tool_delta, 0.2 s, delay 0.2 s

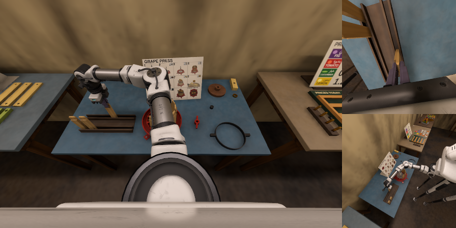R -392 561 469, 0 100 0, 0 0 100, 7. Base. Head 0 54. Camera 1467, 0 81 58, 100 0 0

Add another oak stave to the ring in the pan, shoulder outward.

R481500458499500518493 B500500500
